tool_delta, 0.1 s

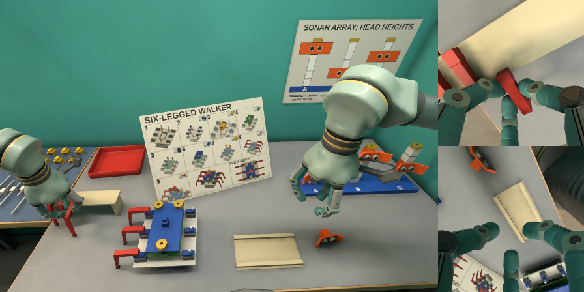R 206 379 293, 0 100 0, -84 0 -55, 31, tips 0 -23 147, 20 11 147, -20 12 147. L -429 522 372, -1 99 10, 100 0 5, 11, tips 0 18 146, 11 -7 146, -7 -6 145. Base. Head -13 38. Camera 603, 0 62 79, 100 0 0

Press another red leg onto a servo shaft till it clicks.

R500500500500500500499t500500500i500500500m500500500 L499500499500499500489t500488494i490510493m507510495 B500500500 E500500
